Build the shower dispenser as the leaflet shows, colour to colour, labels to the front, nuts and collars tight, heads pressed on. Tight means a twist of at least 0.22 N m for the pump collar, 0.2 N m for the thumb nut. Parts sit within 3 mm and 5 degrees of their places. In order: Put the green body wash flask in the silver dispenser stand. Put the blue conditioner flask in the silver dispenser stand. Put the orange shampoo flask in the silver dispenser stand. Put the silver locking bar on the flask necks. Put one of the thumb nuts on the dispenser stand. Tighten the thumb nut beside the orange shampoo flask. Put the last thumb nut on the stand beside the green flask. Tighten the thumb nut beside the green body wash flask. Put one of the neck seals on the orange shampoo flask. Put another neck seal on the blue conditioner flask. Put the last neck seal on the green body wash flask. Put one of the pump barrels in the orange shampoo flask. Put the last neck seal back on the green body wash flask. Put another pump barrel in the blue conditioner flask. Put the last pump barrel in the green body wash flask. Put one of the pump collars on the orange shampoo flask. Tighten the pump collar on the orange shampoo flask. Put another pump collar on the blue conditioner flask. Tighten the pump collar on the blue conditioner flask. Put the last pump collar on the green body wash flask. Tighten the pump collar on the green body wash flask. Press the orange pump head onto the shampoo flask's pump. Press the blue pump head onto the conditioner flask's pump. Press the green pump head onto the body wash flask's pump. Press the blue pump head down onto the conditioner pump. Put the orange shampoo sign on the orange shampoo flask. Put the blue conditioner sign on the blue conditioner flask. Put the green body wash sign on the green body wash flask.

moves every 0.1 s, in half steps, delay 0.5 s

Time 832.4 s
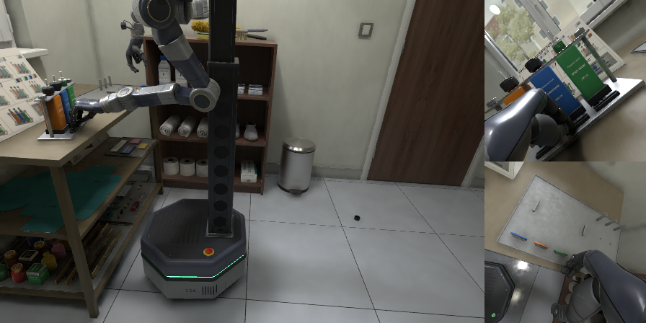C527 R373568637546587484417549528053t514513624i524581625m506581625r490540566l478539560e444499668 L342603527442582500582558500000t511452621i521453625m504447627r488453621l472451610e467566506

hold
R500498496
hold
hold
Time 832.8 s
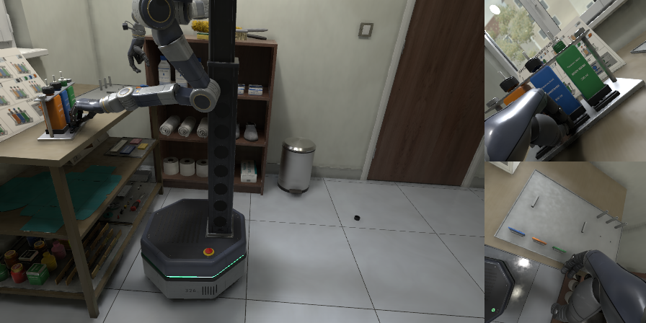C527 R374568638547587484418550527053t514513624i524581625m506581625r490540566l478539560e444499668 L342603527442582500582558500000t511452621i521453625m504447627r488453621l472451610e467566506

L504502500
L504486500
L508464501
L528446497t504502501i500499500m500504497r500496501l501496500
L551444487
L549458451500500496500t505498499i500501499m501505497r500498500
